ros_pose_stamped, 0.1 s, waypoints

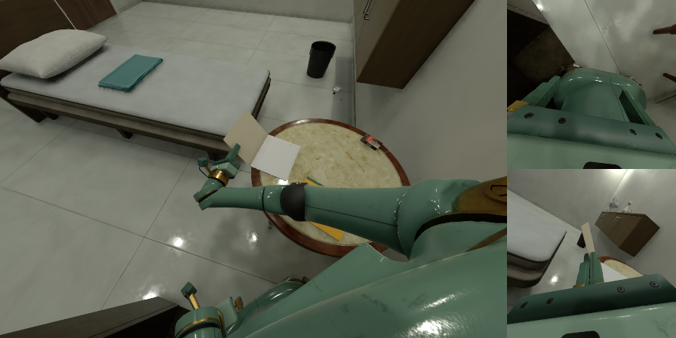R 664 -172 567, 62 -78 5, -58 -42 70, 0. L 240 91 451, -1 0 -100, 0 -100 0, 110. Camera 281 -39 1064, 46 -25 -85, -48 -88 0
right_pose: {position: {x: 0.6638, y: -0.1718, z: 0.5670}, orientation: {x: 0.686, y: -0.041, z: 0.487, w: 0.538}}
right_gripper: {position: 0.0000}
left_pose: {position: {x: 0.2401, y: 0.0914, z: 0.4512}, orientation: {x: 1.000, y: -0.001, z: -0.004, w: 0.002}}
left_gripper: {position: 0.1100}

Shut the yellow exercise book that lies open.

right_pose: {position: {x: 0.6455, y: -0.1595, z: 0.5831}, orientation: {x: 0.659, y: -0.170, z: 0.541, w: 0.494}}
right_gripper: {position: 0.0002}
left_pose: {position: {x: 0.2396, y: 0.0918, z: 0.4514}, orientation: {x: 1.000, y: 0.000, z: -0.001, w: 0.000}}
